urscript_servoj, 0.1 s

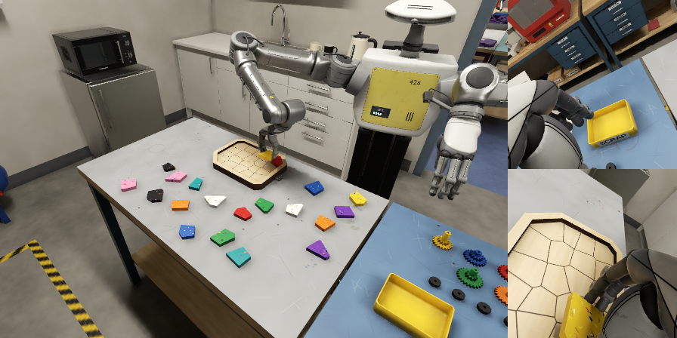R joints 82 89 -98 127 -96 98 -6, 363 -413 934, 4 5 -100, -49 -87 -6, 47, tips 13 19 134, 26 82 135, 7 82 136, -11 46 60. L joints 92 63 -72 136 67 -87 95, 563 116 1119, 0 0 -100, -100 0 0, 104, tips 9 10 133, 25 -112 135, 7 -113 135, -11 -113 131. Torso joints 704. Base. Camera 1261 -58 1543, -74 -34 -58, -42 91 0
servoj([1.4324, 1.5487, -1.7108, 2.2193, -1.6720, 1.7124, -0.0967]) # right
rq_move(139) # right
set_thumb([0.013, 0.019, 0.134]) # right
set_index([0.026, 0.082, 0.135]) # right
set_middle([0.007, 0.082, 0.136]) # right
set_ring([-0.011, 0.046, 0.060]) # right
servoj([1.6016, 1.0987, -1.2596, 2.3730, 1.1721, -1.5219, 1.6512]) # left
rq_move(0) # left
set_thumb([0.009, 0.010, 0.133]) # left
set_index([0.025, -0.112, 0.135]) # left
set_middle([0.007, -0.113, 0.135]) # left
set_ring([-0.011, -0.113, 0.131]) # left
set_torso([0.704])
set_base([0.000, 0.000, 0.0000])

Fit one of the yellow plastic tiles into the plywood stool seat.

servoj([1.3787, 1.6601, -1.7294, 2.2874, -1.6946, 1.6801, -0.0758]) # right
rq_move(175) # right
set_thumb([0.014, 0.034, 0.132]) # right
set_index([0.025, 0.075, 0.134]) # right
set_middle([0.007, 0.074, 0.134]) # right
servoj([1.6013, 1.0974, -1.2607, 2.3707, 1.1708, -1.5222, 1.6499]) # left
set_base([0.000, 0.000, 0.0002])
